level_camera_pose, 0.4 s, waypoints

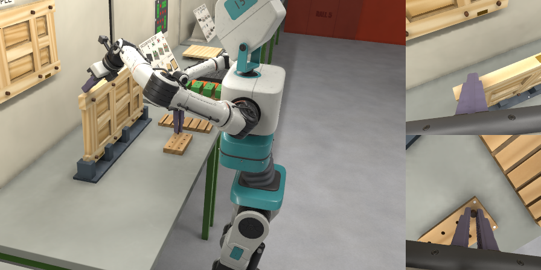R -66 892 1832, 0 100 0, 86 0 51, 13. L -400 572 1486, -63 70 35, 48 0 87, 0. Base. Camera 939, 3 45 89, 100 -6 0
R484723708500600500586500551013 L400643621437570535548500587000 B500500500

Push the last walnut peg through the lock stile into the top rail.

R484718708500600500586500551000 L400644621438571534548500588000
